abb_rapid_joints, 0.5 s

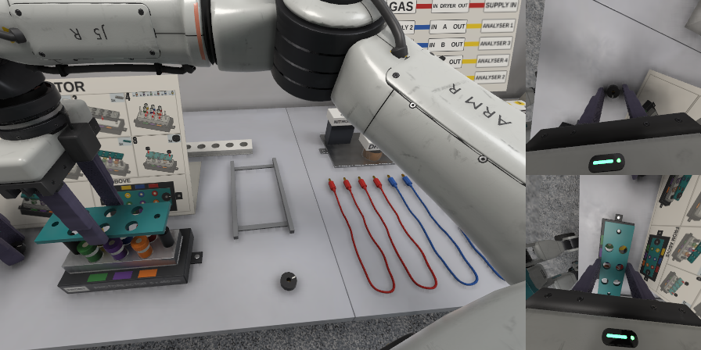R joints 108 -7 -97 64 -70 91 -1, 461 89 143, 0 -1 -100, 94 -34 0, 59. L joints 93 37 -100 63 -84 84 -55, 587 304 16, 0 0 -100, 98 18 0, 44. Torso joints 253. Base. Head -25 43. Camera 145 -35 448, 67 -31 -68, -42 -91 0
T_ROB_R: MoveAbsJ [108.4,-7.2,-96.5,63.5,-69.8,91.2,-0.6], vmax, fine, tool0;
T_ROB_R: g_MoveTo 58.8;
T_ROB_L: MoveAbsJ [92.7,37.1,-99.9,62.8,-84.4,83.7,-54.5], vmax, fine, tool0;
T_ROB_L: g_MoveTo 43.7;
Set_torso [253.2];
Set_base [0.0,0.0,0.0];
Set_head [-24.9,42.6];

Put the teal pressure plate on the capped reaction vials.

T_ROB_R: MoveAbsJ [106.6,-7.0,-97.7,64.7,-71.1,89.1,0.0], vmax, fine, tool0;
T_ROB_R: g_MoveTo 48.8;
T_ROB_L: MoveAbsJ [92.6,37.1,-99.9,63.0,-84.5,83.6,-54.4], vmax, fine, tool0;
